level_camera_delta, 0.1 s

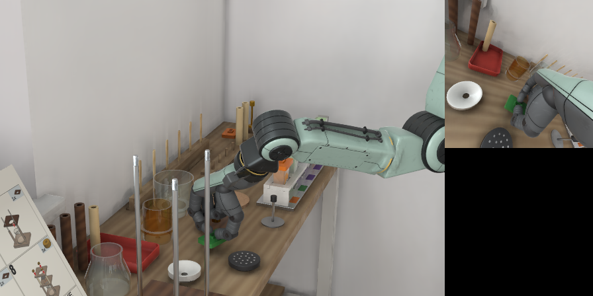R -8 653 1254, -1 100 -1, -71 0 70, 2, tips 22 40 129, 25 68 131, 8 54 78, -13 51 69. Base. Camera 681, 0 35 94, 100 -1 0

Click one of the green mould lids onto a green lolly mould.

R501476503500500500498t501504499i501497498m500500500r500500500 B500500500
